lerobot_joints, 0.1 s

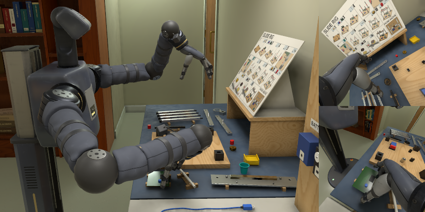R joints 70 63 -76 104 125 -85 -47, 373 -230 848, -43 -3 -90, -7 100 0, 72, tips 15 -12 123, 15 106 124, 6 44 74, -10 40 66, -22 39 60. L joints 85 33 -44 107 60 -115 53, 532 164 1080, 0 0 -100, -100 0 0, 96, tips 15 12 123, 21 -106 124, 4 -106 125, -13 -107 122, -28 -104 102. Torso joints 577. Base. Camera 362 -1112 1362, 1 95 -30, 100 -2 -2
{"right_j1.pos": 70.3, "right_j2.pos": 63.3, "right_j3.pos": -75.5, "right_j4.pos": 104.3, "right_j5.pos": 124.6, "right_j6.pos": -85.2, "right_j7.pos": -47.5, "right_grip.pos": 75, "right_thumb_x.pos": 15.5, "right_thumb_y.pos": -12.2, "right_thumb_z.pos": 123.0, "right_index_x.pos": 15.1, "right_index_y.pos": 105.7, "right_index_z.pos": 123.7, "right_middle_x.pos": 6.0, "right_middle_y.pos": 43.6, "right_middle_z.pos": 74.4, "right_ring_x.pos": -9.9, "right_ring_y.pos": 40.4, "right_ring_z.pos": 65.9, "right_little_x.pos": -21.6, "right_little_y.pos": 39.2, "right_little_z.pos": 59.6, "left_j1.pos": 84.7, "left_j2.pos": 33.4, "left_j3.pos": -44.3, "left_j4.pos": 107.5, "left_j5.pos": 59.9, "left_j6.pos": -115.3, "left_j7.pos": 52.9, "left_grip.pos": 100, "left_thumb_x.pos": 15.0, "left_thumb_y.pos": 12.0, "left_thumb_z.pos": 123.1, "left_index_x.pos": 21.1, "left_index_y.pos": -105.6, "left_index_z.pos": 124.2, "left_middle_x.pos": 4.0, "left_middle_y.pos": -106.2, "left_middle_z.pos": 125.3, "left_ring_x.pos": -12.6, "left_ring_y.pos": -106.9, "left_ring_z.pos": 121.5, "left_little_x.pos": -28.1, "left_little_y.pos": -104.4, "left_little_z.pos": 102.2, "t1.pos": 576.6, "forward.pos": 0.0, "left.pos": 0.0, "turn_left.pos": 0.0}

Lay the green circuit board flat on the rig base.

{"right_j1.pos": 69.3, "right_j2.pos": 63.1, "right_j3.pos": -75.8, "right_j4.pos": 104.0, "right_j5.pos": 123.9, "right_j6.pos": -84.4, "right_j7.pos": -48.2, "right_grip.pos": 75, "right_thumb_x.pos": 15.4, "right_thumb_y.pos": -12.5, "right_thumb_z.pos": 123.4, "right_index_x.pos": 15.1, "right_index_y.pos": 105.7, "right_index_z.pos": 123.7, "right_middle_x.pos": 6.0, "right_middle_y.pos": 43.6, "right_middle_z.pos": 74.3, "right_ring_x.pos": -9.8, "right_ring_y.pos": 40.2, "right_ring_z.pos": 65.5, "right_little_x.pos": -21.5, "right_little_y.pos": 39.3, "right_little_z.pos": 59.3, "left_j1.pos": 84.7, "left_j2.pos": 33.4, "left_j3.pos": -44.3, "left_j4.pos": 107.5, "left_j5.pos": 59.9, "left_j6.pos": -115.3, "left_j7.pos": 52.9, "left_grip.pos": 100, "left_thumb_x.pos": 15.0, "left_thumb_y.pos": 12.0, "left_thumb_z.pos": 123.1, "left_index_x.pos": 21.1, "left_index_y.pos": -105.6, "left_index_z.pos": 124.2, "left_middle_x.pos": 4.0, "left_middle_y.pos": -106.2, "left_middle_z.pos": 125.3, "left_ring_x.pos": -12.6, "left_ring_y.pos": -106.9, "left_ring_z.pos": 121.5, "left_little_x.pos": -28.1, "left_little_y.pos": -104.4, "left_little_z.pos": 102.2, "t1.pos": 576.6, "forward.pos": 0.0, "left.pos": 0.0, "turn_left.pos": 0.0}
